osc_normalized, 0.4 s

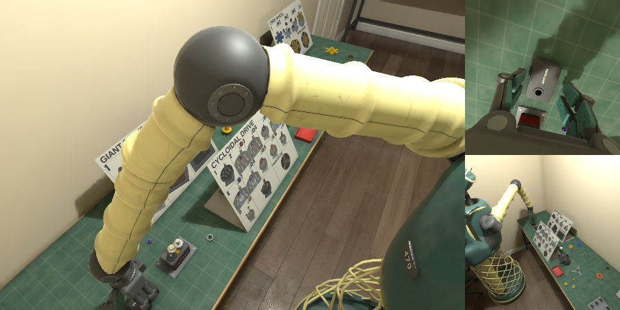R 770 54 63, 0 0 -100, 92 -39 0, 69. Base. Camera 468 231 880, 12 -66 -74, -98 -17 -1

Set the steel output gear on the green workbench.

[-0.020, -0.046, 0.178, 0.000, 0.000, 0.000, -0.23, 0.000, 0.000, 0.000]
